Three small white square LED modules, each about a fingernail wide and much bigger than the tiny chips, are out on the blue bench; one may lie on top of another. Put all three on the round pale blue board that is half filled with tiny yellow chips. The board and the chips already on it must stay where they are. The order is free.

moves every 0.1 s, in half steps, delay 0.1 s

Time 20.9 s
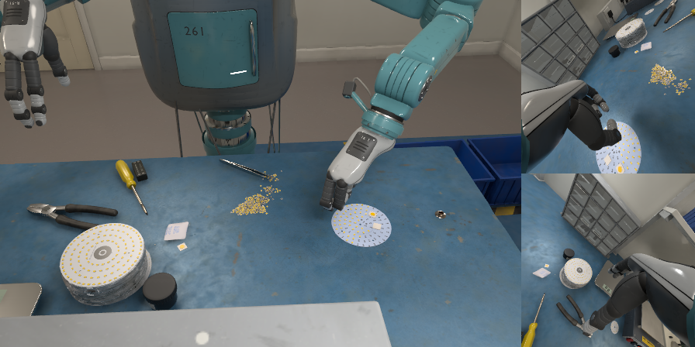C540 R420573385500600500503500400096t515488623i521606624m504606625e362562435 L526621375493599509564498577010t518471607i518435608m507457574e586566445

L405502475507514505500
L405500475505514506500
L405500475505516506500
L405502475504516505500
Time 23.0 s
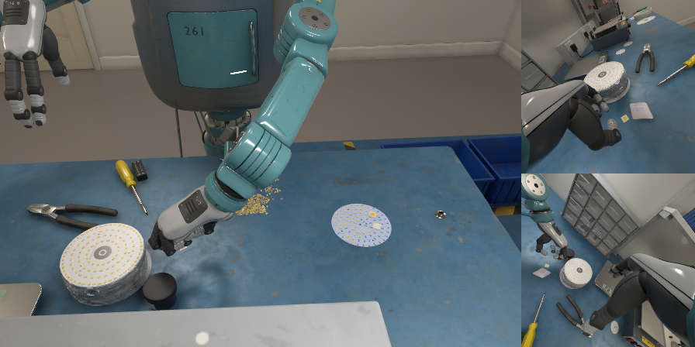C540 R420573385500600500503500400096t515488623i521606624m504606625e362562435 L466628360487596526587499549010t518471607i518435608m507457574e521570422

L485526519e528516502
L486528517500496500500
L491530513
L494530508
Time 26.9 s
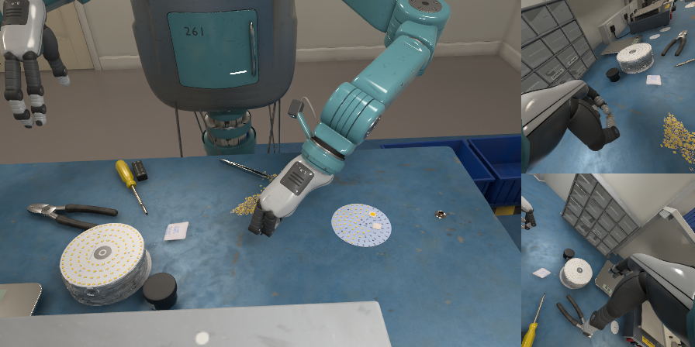C540 R420573385500600500503500400096t515488623i521606624m504606625e362562435 L503621363477596518561500580002t518467607i519443608m507456566e568567431

L602500511502474501500t500497498i500503498
L602500511501474498500m500501501
L601506512501472498500
L598512510500472500500m500500502
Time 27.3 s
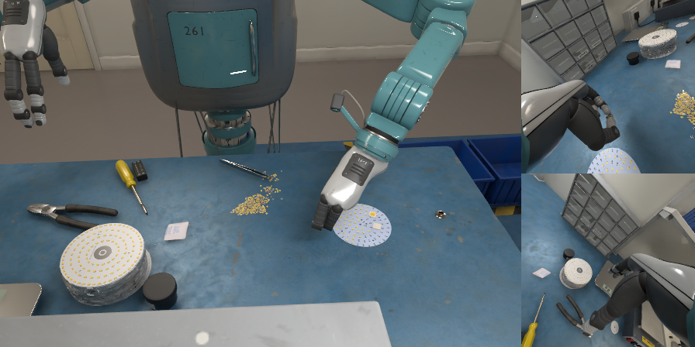C540 R420573385500600500503500400096t515488623i521606624m504606625e362562436 L525621366474596513543499590002t518467607i518443608m507456566e583565441

L586528509500472500500
L572542509500472500500
L544550507500476500500e513506519
L522548503500482500500
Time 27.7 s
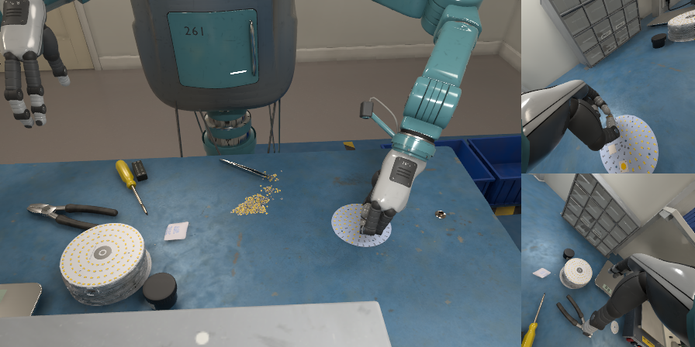C540 R420573385500600500503500400096t515488623i521606624m504606625e362562436 L542628367472596507524499597002t518467607i518443608m507456568e591566450

L507538500
L502528501
L498516499
L500510500500498500500t500498499i501503499
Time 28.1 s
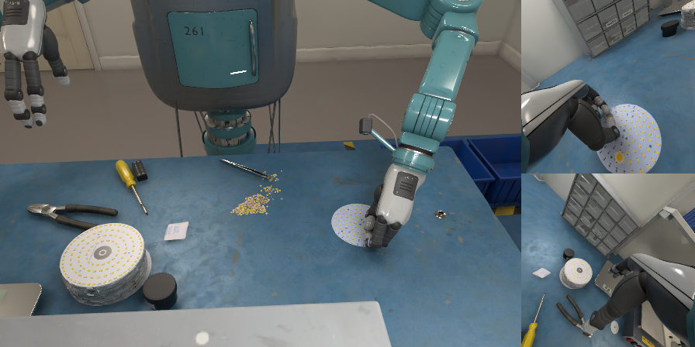C540 R420573385500600500503500400096t515488623i521606624m504606625e362562436 L543635367471596506519499598002t518467607i518443608m507456568e591568451

Lt500499500i500501500
Lt500501500i500499500
Lt500502500i500498500
Lt500503500i500497500
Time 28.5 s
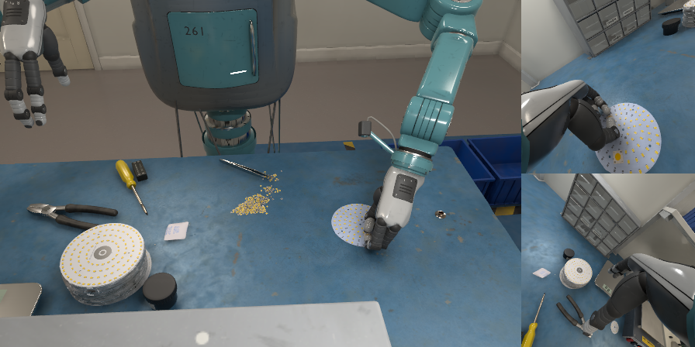C540 R420573385500600500503500400096t515488623i521606624m504606625e362562436 L543636368471596506518499598004t518468607i518442608m507456568e591568451

Lt500505500i499493500m500501503
Lt500502500m500501504
Li499496499m500500505
hold
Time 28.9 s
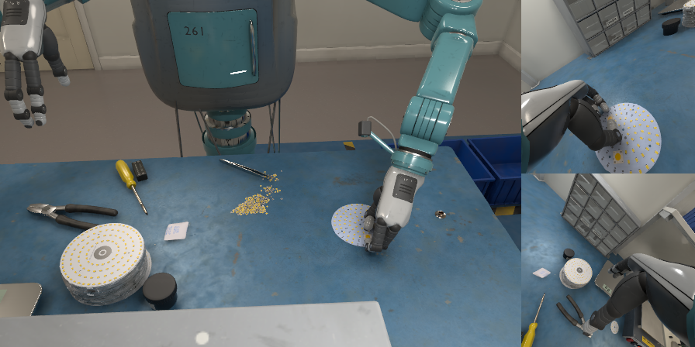C540 R420573385500600500503500400096t515488623i521606624m504606625e362562436 L543636367471596506518499598010t518471607i518435608m507457572e591568451

hold
Lm499500501
Lt499500500
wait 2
L500492500
L500478500t500503500i500497500
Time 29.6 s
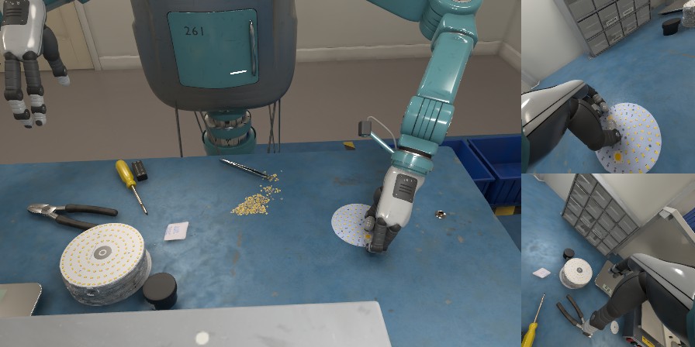C540 R420573385500600500503500400096t515488623i521606624m504606625e362562436 L543636368471596506518499598010t517471607i517435608m506456574e591568451

L498458503499500494500t499509500i499492500
L496442509498500489500t498513501i499487500
L495434521498500486500t498514507i498484508
L495434531497500483500t498511507
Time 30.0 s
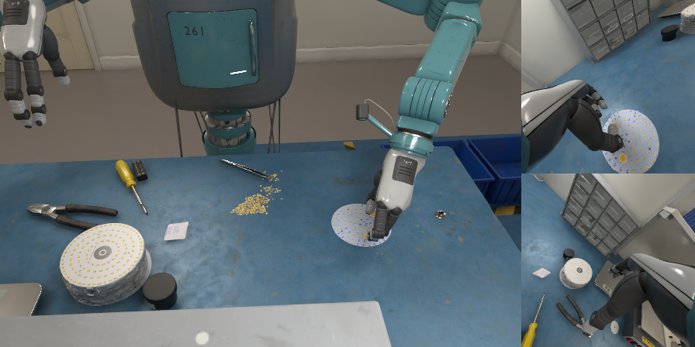C540 R420573385500600500503500400096t515488623i521606624m504606625e362562436 L543626369476597504518500598025t516481608i517425608m506456574e593564452

L493438541497500481500i499494506
L493442549497500481500t499504503
L491446555497502481500
L493452556498502482500t501501501
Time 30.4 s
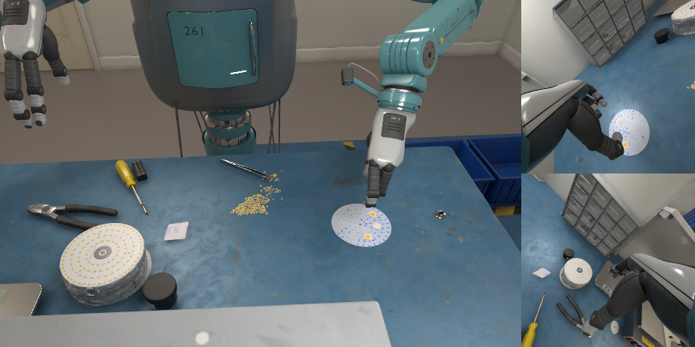C540 R420573385500600500503500400096t515488623i521606624m504606625e362562436 L542612379492600501518500598039t514490615i515416616m506456574e598557459

L493462549499500484500e510476514
L494474537499500487500
L495484521
hold
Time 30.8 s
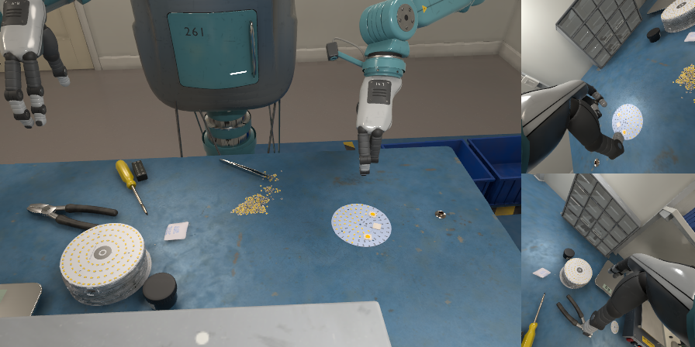C540 R420573385500600500503500400096t515488623i521606624m504606625e362562435 L541606387500600500518500598039t515491615i515416616m506456574e599554461

hold
hold
L500502500
hold
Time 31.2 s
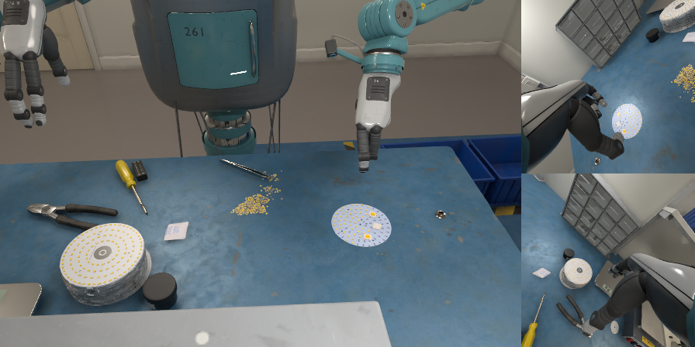C540 R420573385500600500503500400096t515488623i521606624m504606625e362562435 L541606387501600500518500598039t515491615i515416616m506456574e600554461

hold
hold
hold
hold
